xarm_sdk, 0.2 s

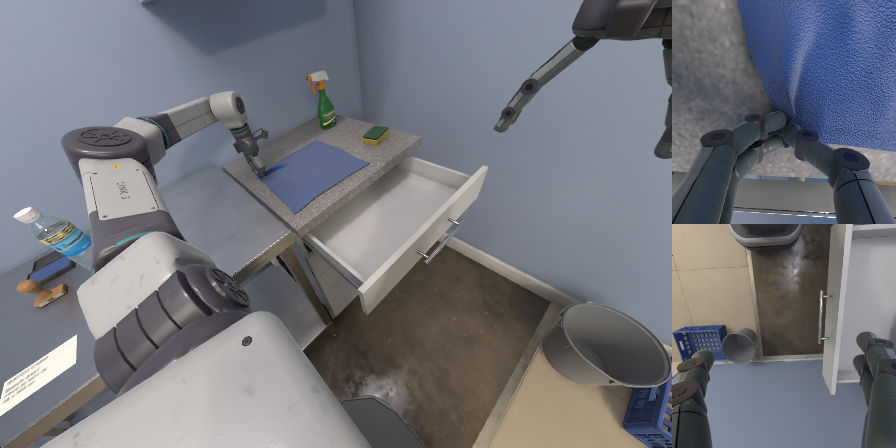R 557 98 1151, 0 0 -100, 0 100 0, 126, tips 0 -75 146, 12 74 147, -12 74 147. L 394 849 897, 0 6 -100, -5 -100 -6, 0, tips 0 7 145, 12 -7 146, -12 -8 146. Camera 185 76 1319, 36 59 -72, 73 -66 -18
right.set_servo_cartesian([557.2, 97.6, 1151.0, -179.8, -0.2, -179.9])
right.set_gripper_position(850)
right.move_thumb(0.0, -74.9, 145.6)
right.move_index(11.5, 73.6, 146.7)
right.move_middle(-11.5, 73.6, 146.7)
left.set_servo_cartesian([394.2, 849.3, 897.4, -176.8, -0.1, -2.7])
left.set_gripper_position(0)
left.move_thumb(0.0, 6.6, 145.2)
left.move_index(11.5, -6.6, 146.4)
left.move_middle(-11.5, -8.2, 146.3)

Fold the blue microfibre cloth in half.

right.set_servo_cartesian([557.0, 97.1, 1151.3, -179.9, -0.1, -179.9])
left.set_servo_cartesian([392.6, 830.0, 924.2, -174.3, -0.1, -2.2])
left.move_thumb(0.0, -19.6, 128.5)
left.move_index(11.5, 14.3, 134.9)
left.move_middle(-11.5, 14.1, 135.5)
